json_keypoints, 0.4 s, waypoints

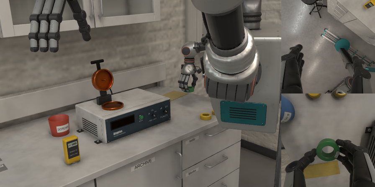R 415 -716 128, 3 0 -100, 48 88 2, 55, tips 0 -37 145, 23 29 147, 0 36 147, -23 27 147. L 383 452 568, 0 0 -100, 0 -100 0, 126, tips 0 76 145, 23 -74 147, 0 -74 147, -23 -74 147. Base. Camera -13 994 639, 38 -88 -29, -92 -38 -5
{"right": {"points": [411.6, -716.4, 247.7, 396.9, -749.2, 127.1, 432.8, -683.0, 128.3], "thumb": [0.0, -37.3, 144.8], "index": [23.0, 28.7, 146.5], "middle": [0.0, 35.7, 146.6], "ring": [-23.0, 26.8, 146.6]}, "left": {"points": [382.6, 452.4, 688.0, 382.6, 379.4, 568.0, 382.6, 525.5, 568.1], "thumb": [0.0, 75.7, 144.9], "index": [23.0, -74.1, 146.5], "middle": [0.0, -74.1, 146.5], "ring": [-23.0, -74.1, 146.5]}, "base": [0.0, 0.0, 0.000]}

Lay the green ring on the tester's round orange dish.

{"right": {"points": [476.6, -592.1, 318.3, 465.1, -618.0, 197.7, 494.0, -564.7, 198.8], "thumb": [0.0, -21.3, 141.9], "index": [23.0, 19.0, 144.5], "middle": [0.0, 27.0, 145.5], "ring": [-23.0, 17.1, 144.5]}, "left": {"points": [382.6, 452.8, 687.9, 382.6, 379.7, 567.9, 382.6, 525.8, 567.9]}, "base": [-0.1, 0.0, 0.000]}
